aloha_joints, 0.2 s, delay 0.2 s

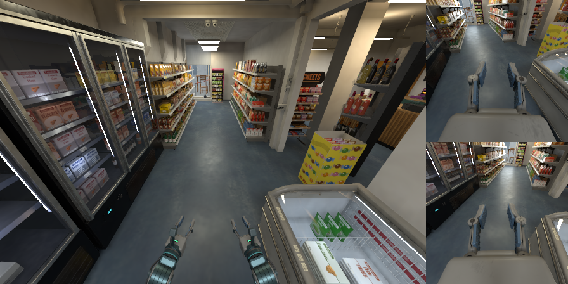R joints 4 8 -17 138 -2 -55 7, 496 -122 210, 97 24 -11, 24 -97 6, 43. L joints 4 8 -17 138 -2 -55 7, 495 122 211, 97 -24 -10, -25 -97 -6, 44. Torso joints 410. Base. Head 0 28. Camera 85 0 861, 88 0 -48, 0 -100 0
[0.070, 0.143, -0.296, 2.415, -0.040, -0.960, 0.122, 0.45, 0.070, 0.136, -0.295, 2.411, -0.043, -0.963, 0.116, 0.45, 0.410, 0.000, 0.000, 0.000, -0.001, 0.497]

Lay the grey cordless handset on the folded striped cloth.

[0.070, 0.144, -0.295, 2.413, -0.038, -0.959, 0.122, 0.45, 0.071, 0.135, -0.295, 2.409, -0.044, -0.963, 0.116, 0.45, 0.410, 0.104, -0.001, -0.002, 0.000, 0.497]
